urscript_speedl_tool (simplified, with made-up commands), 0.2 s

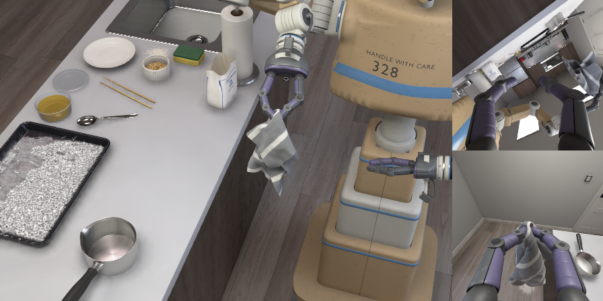R 88 870 974, -19 34 -92, -98 0 20, 0, tips 0 -5 146, 0 11 146. L 340 1150 1088, -95 18 24, -30 -50 -81, 38, tips 0 28 146, 0 -27 146. Camera 2239, -2 71 71, 100 2 0

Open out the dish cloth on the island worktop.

right: speedl(in_tool([-0.004, -0.151, -0.040, 0.28, -0.01, -0.10]), a=5)
right: rq_move(254)
right: set_thumb([0.000, 0.000, 0.000])
right: set_index([0.000, 0.000, 0.000])
left: speedl(in_tool([0.012, 0.035, 0.009, -0.52, -0.26, -0.36]), a=5)
left: rq_move(178)
left: set_thumb([0.000, 0.000, 0.000])
left: set_index([0.000, 0.000, 0.000])
